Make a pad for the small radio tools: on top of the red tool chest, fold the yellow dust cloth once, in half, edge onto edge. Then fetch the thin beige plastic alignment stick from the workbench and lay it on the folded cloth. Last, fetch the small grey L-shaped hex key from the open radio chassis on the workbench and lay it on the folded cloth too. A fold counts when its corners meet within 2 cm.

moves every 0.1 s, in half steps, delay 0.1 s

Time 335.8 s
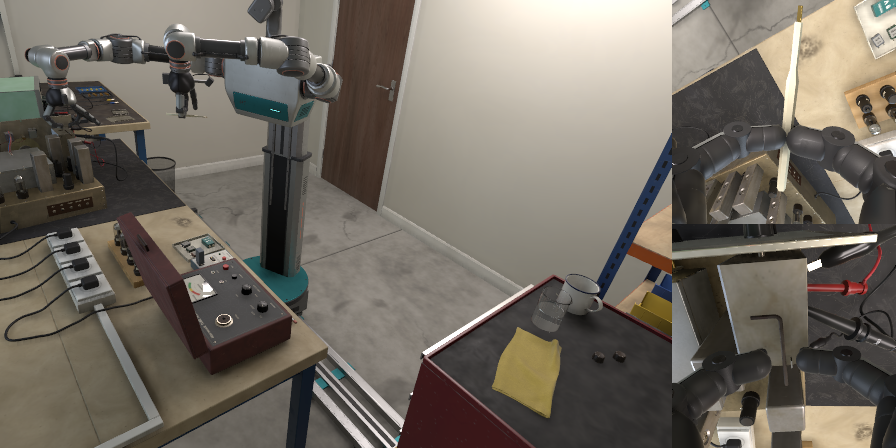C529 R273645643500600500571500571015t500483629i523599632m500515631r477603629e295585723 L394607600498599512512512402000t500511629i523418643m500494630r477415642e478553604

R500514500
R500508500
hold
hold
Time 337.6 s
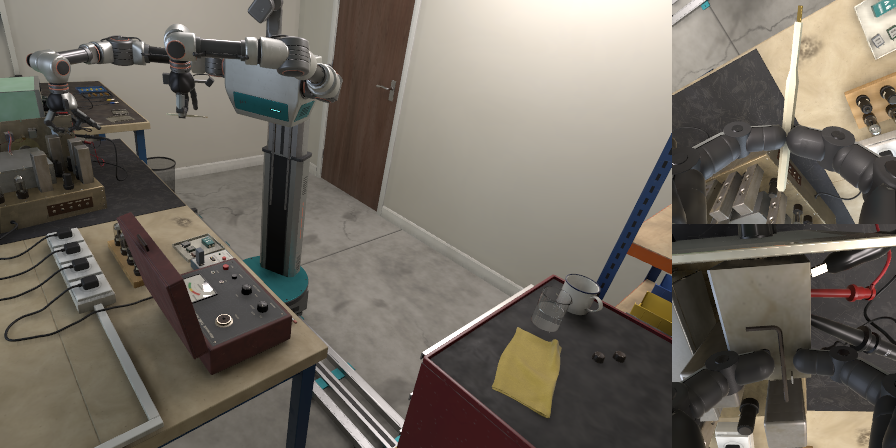C529 R273648643500600500571500571010t500485629i523599633m500513630r477603629e295586723 L394607600498599512512512402000t500511629i523418643m500494630r477415642e478553604

hold
R500506500t500503501m500496501
Rt500503501m500496501
Rt500503501m500496501
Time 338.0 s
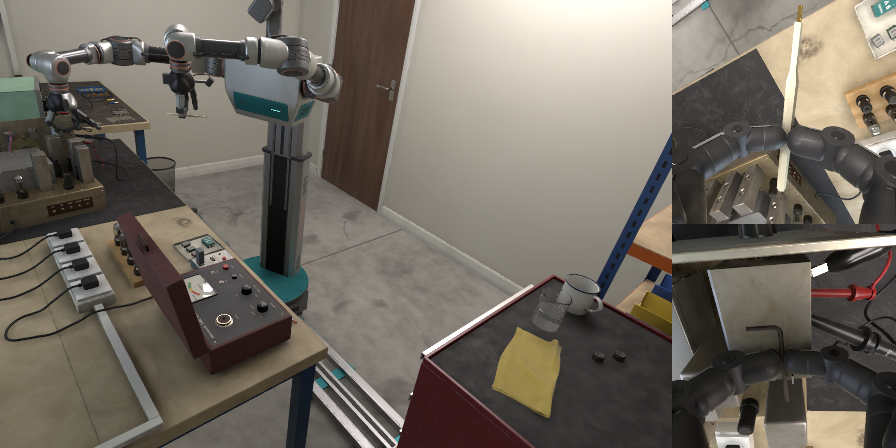C529 R273648643500600500571500571000t500489628i523599633m500507630r477603629e295586723 L394607600498599512512512402000t500511629i523418643m500494630r477415642e478553604

Rt500504500
Rt500500499m500498499r500499501
Rt500502498i500501500m500496497r500494505
Ri500497502
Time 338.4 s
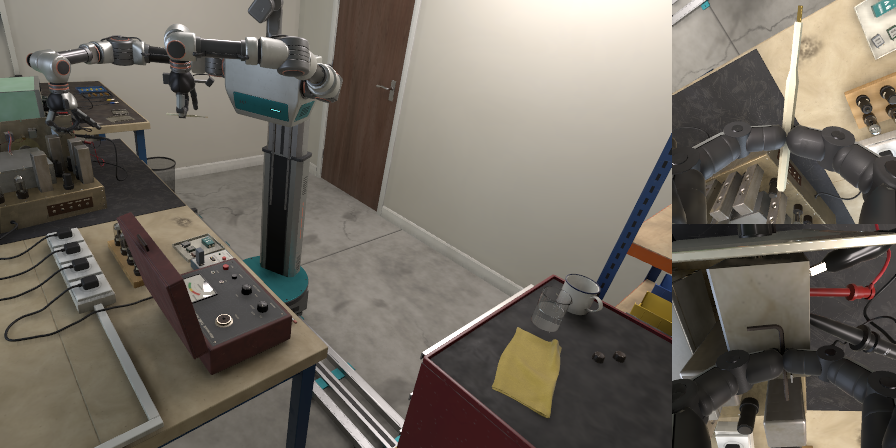C529 R273648643500600500571500571000t500491629i523599633m500506631r477603629e295586723 L394607600498599512512512402000t500511629i523418643m500494630r477415642e478553604

R498502499i500495504m500495498r500494505
R498494499i500494505r500494505
R500486500i500493505r500494505
R500482500i500497502r500493505
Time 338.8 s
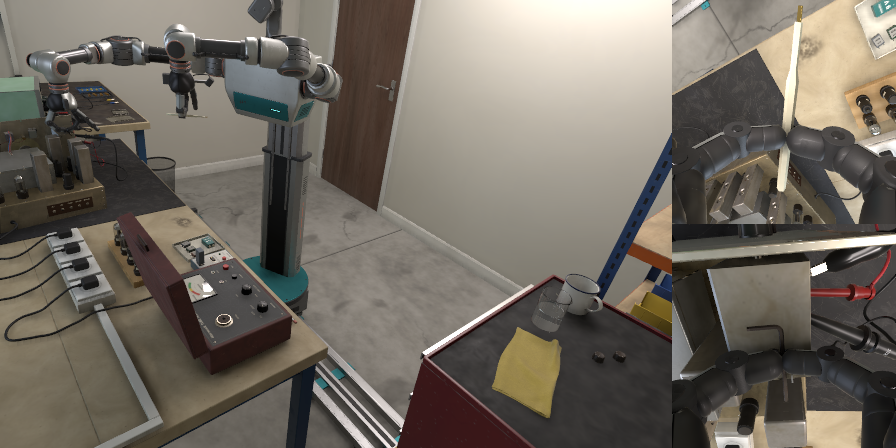C529 R273648643500600500571500571000t500490628i523594637m500506630r477595636e295586723 L394607600498599512512512402000t500511629i523418643m500494630r477415642e478553604

R500480500i500499501r500498502
R500478500i500498501
R500470500
R500458500
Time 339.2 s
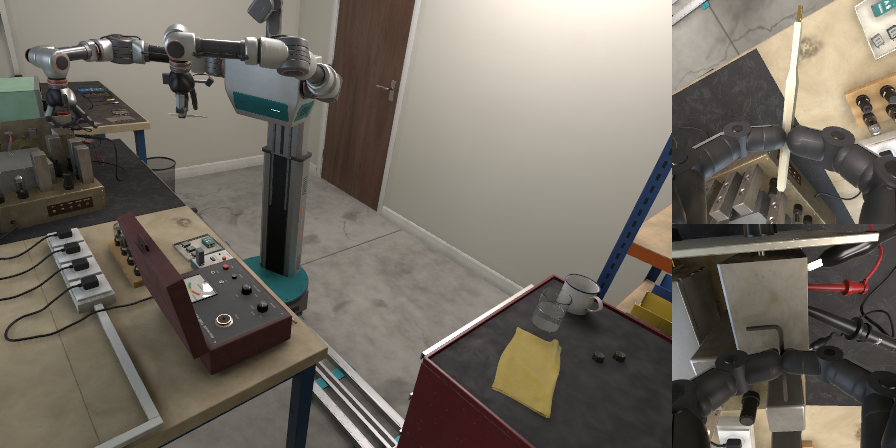C529 R273643643500600500571500571000t500490629i523590639m500506630r477591639e295584723 L394607600498599512512512402000t500511629i523418643m500494630r477415642e478553604

R507444498500496500500i500497501r500501499
R516434493500492500500i500497502
R531436484500482500500i500496502
R548446475501472498500i500496502m500495497
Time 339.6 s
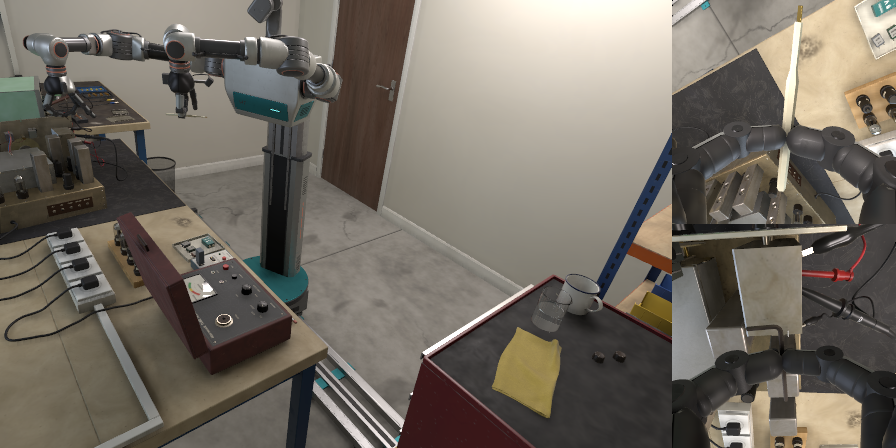C529 R275630642500600500567500574000t500490629i523586641m500506630r477588641e296579721 L394607600498599512512512402000t500511629i523418643m500494630r477415642e478553604

R557454471501466498500
R561458469500464500500
R563460469500464500500
R563462469501466498500
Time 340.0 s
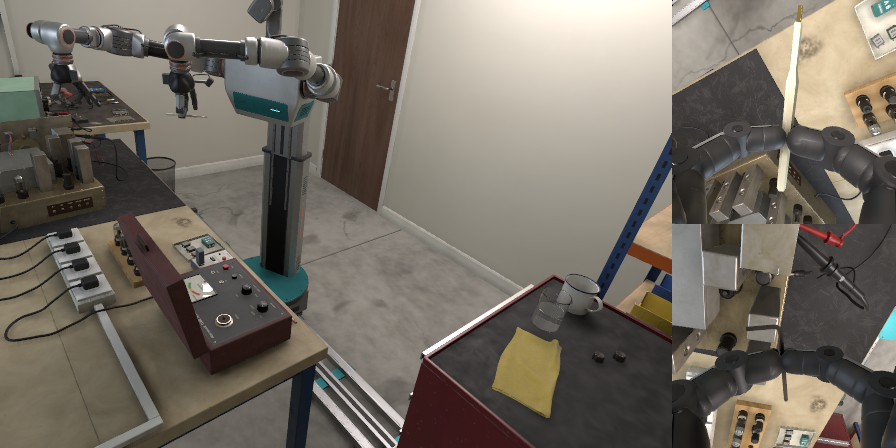C529 R288620635500600500545500589000t500490629i523582643m500506630r477587641e298575716 L394607600498599512512512402000t500511629i523418643m500494630r477415642e478553604

R565466467503466500500
R568472467506466499500e519476454
R570476464510466498500
R570478464511466499500
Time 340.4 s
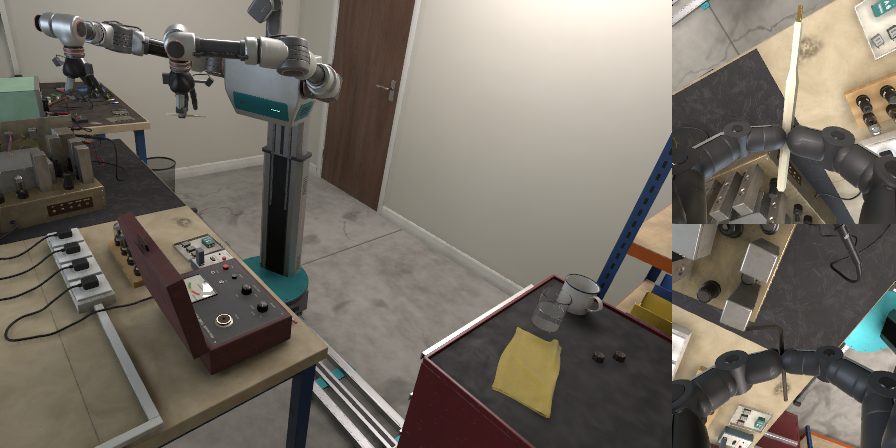C529 R301613629500600502523498597000t500490629i523582643m500506630r477587641e301572709 L394607600498599512512512402000t500511629i523418643m500494630r477415642e478553604

R570482464508466499500
R567484464508468499500
R557486471507472498500e531474458
R542490480504480498500e524472473
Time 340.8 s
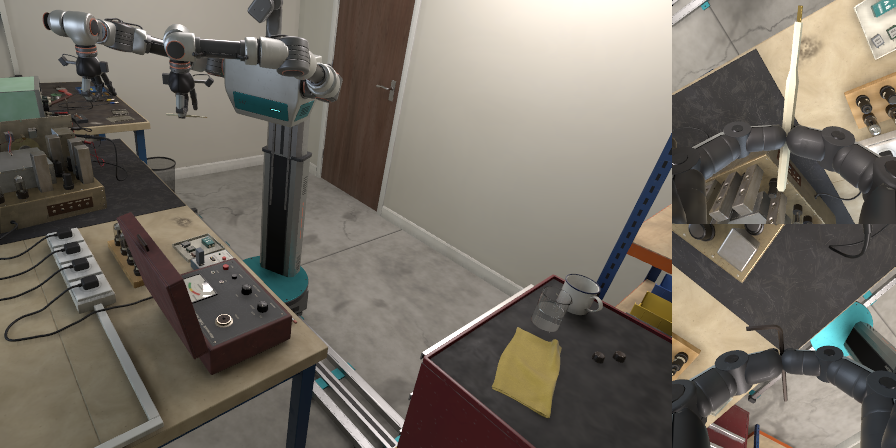C529 R318608620499599510495490599000t500490629i523582643m500505630r477587641e309566694 L394607600498599512512512402000t500511629i523418643m500494630r477415642e478553604

R523492490503490500500
R508498496
hold
hold
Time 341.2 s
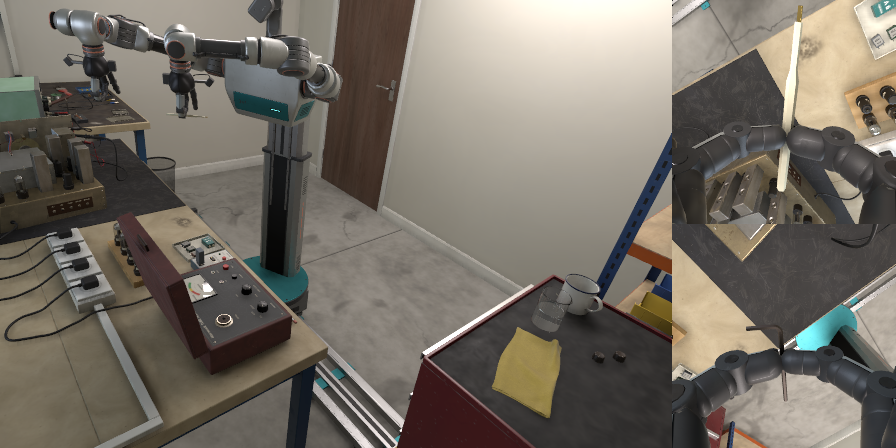C529 R322607618498599512488488599000t500490629i523582643m500505630r477587641e311564692 L394607600498599512512512402000t500511629i523418643m500494630r477415642e478553604

hold
B500501501
B502504503
B504509506
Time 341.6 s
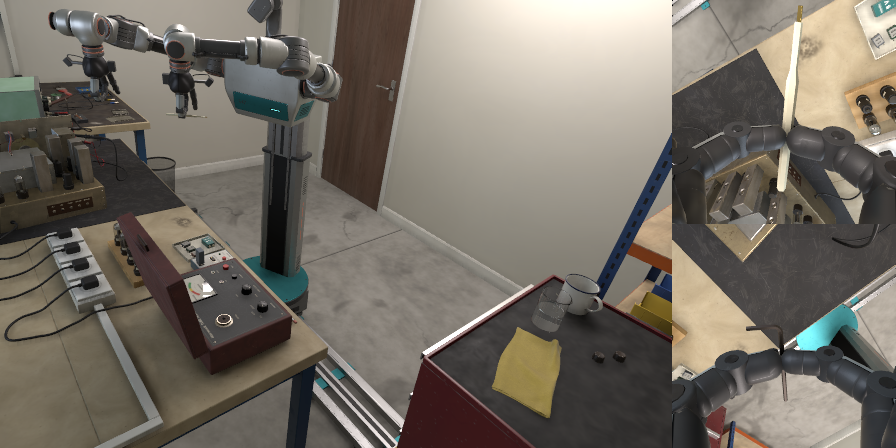C529 R322607618499599512488488599000t500490629i523582643m500505630r477587641e311564691 L394607600498599512512512402000t500511629i523418643m500494630r477415642e478553604

B506514509
B509518512
B511522516
B514526519
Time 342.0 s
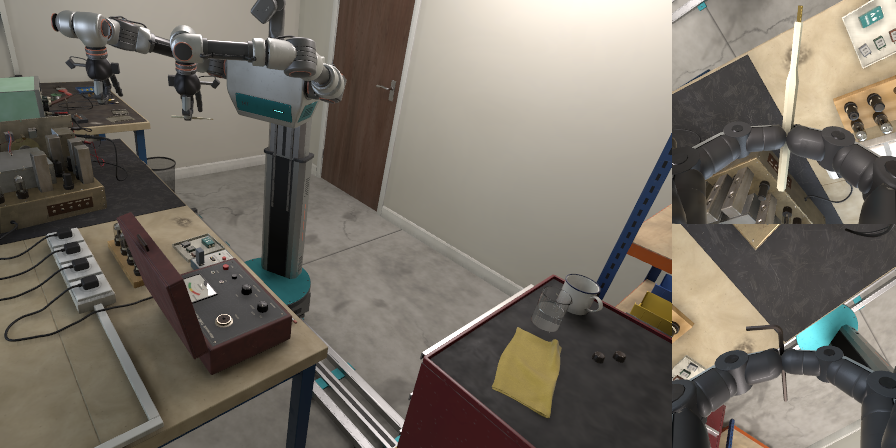C529 R329607610498599512485488598000t500490629i523582643m500505630r477587641e316564683 L402607594498599512515512402000t500511629i523418643m500494630r477415642e485553600

B516530521
B518534524
B522537527
B525541529
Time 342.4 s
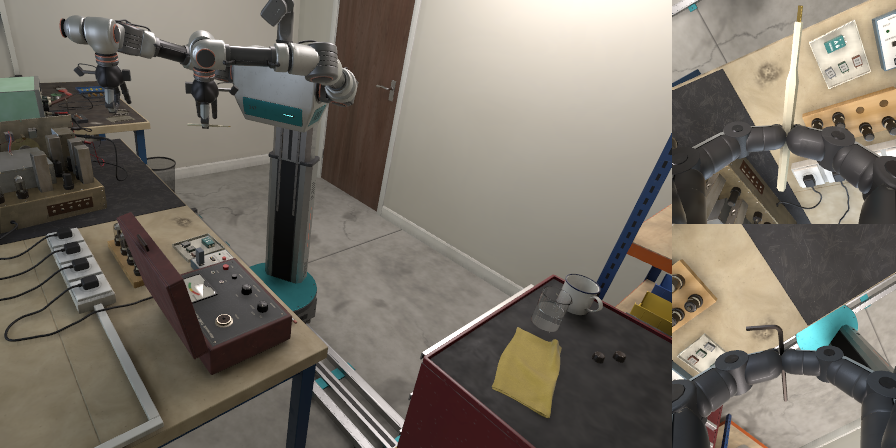C529 R346607590498599512479488597000t500490629i523582643m500505630r477587641e328564662 L420607579497599512521512403000t500511629i523418643m500494630r477415642e503553590

B527544531
B531546534
B534548536
B537550537
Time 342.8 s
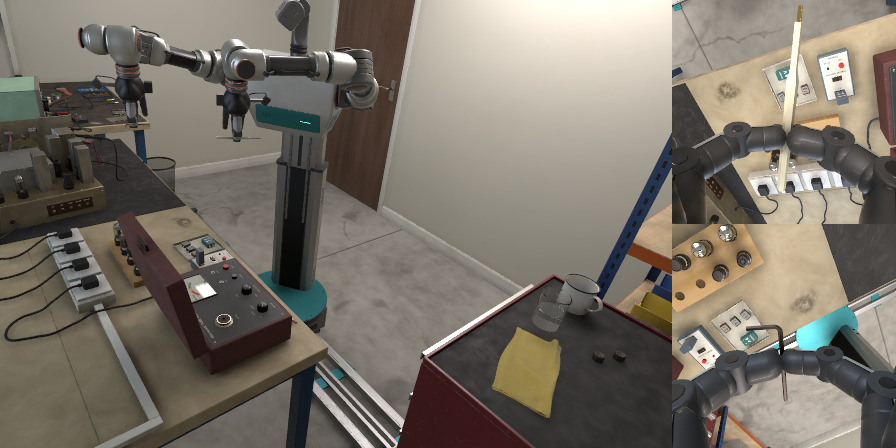C529 R377607557496599512468488594000t500490629i523582643m500505630r477587641e354564623 L451607554496599511532512406000t500511629i523418643m500494630r477415642e537553573

B540551538
B543552540
B546552541
B549552542
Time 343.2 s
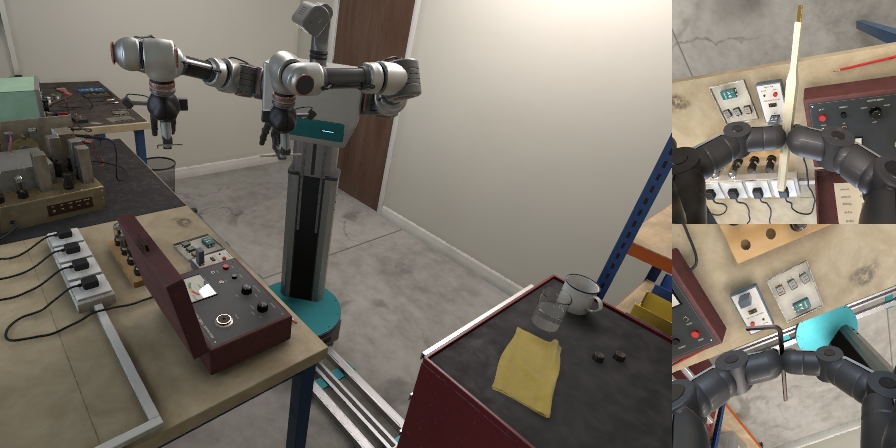C529 R408607527495599511459488590000t500490629i523582643m500505630r477587641e375564594 L482607532495599511542512410000t500511629i523418643m500494630r477415642e561553561

B551551543
B553549543
B555547543
B556546542
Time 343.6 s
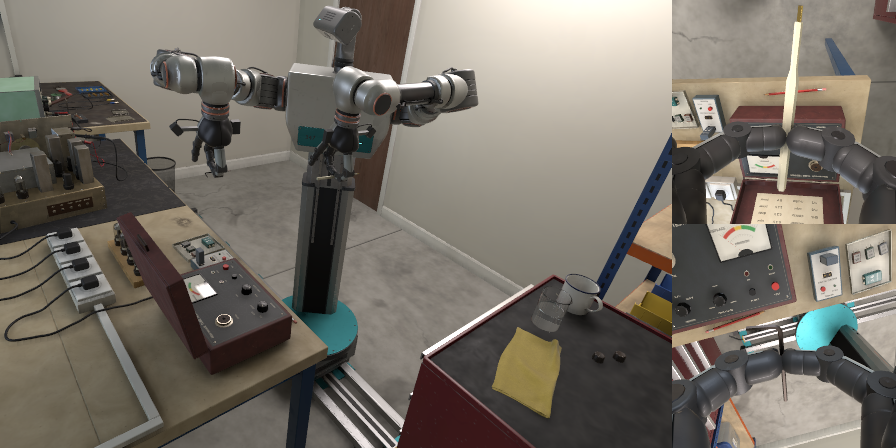C529 R454607487493599510446488583000t500490629i523582643m500505630r477587641e415564544 L527607503493599510555512417000t500511629i523418643m500494630r477415642e604553542

B557543542
B557540541
B557538541
B557535540
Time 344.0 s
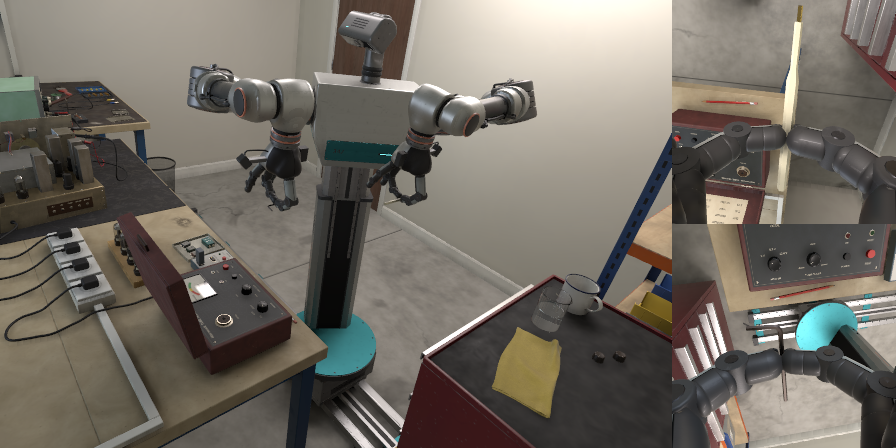C529 R490607459492599510437488576000t500490629i523582643m500505630r477587641e441564515 L561607483492599509564512424000t500511629i523418643m500494630r477415642e629553532

B555531538
B553528536
B551525535
B548522533
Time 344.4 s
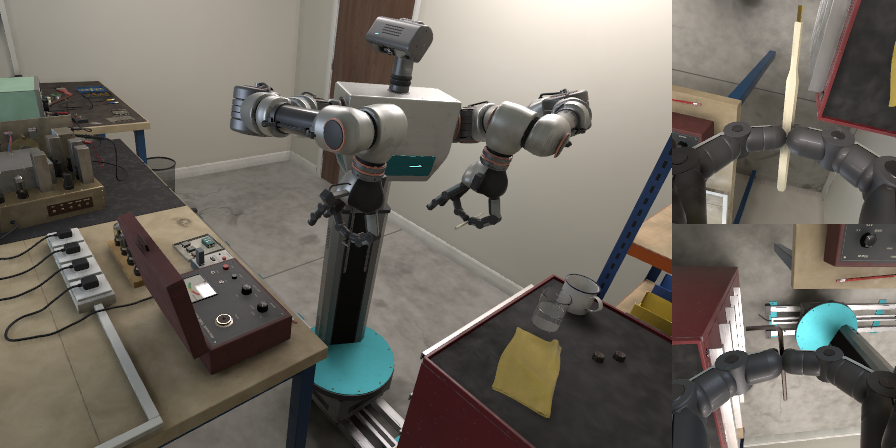C529 R528608432491599509428487568000t500490629i523582643m500505630r477587641e472564482 L595607464491599508572512432000t500511629i523418643m500494630r477415642e657553521

B545520531
B542517528
B539514526
B535512523
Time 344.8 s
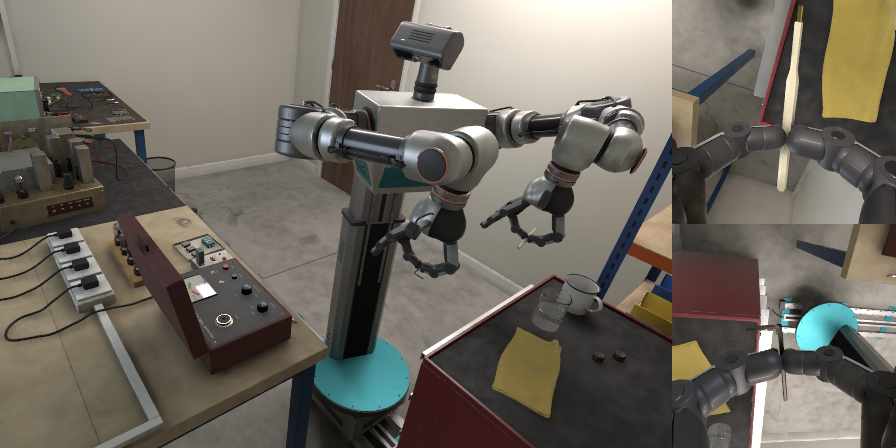C529 R559607413490599508422488561000t500490629i523582643m500505630r477587641e499564457 L623607451490599507579512439000t500511629i523418643m500494630r477415642e679553513

B530510520
B525508518
B521506515
B517504511
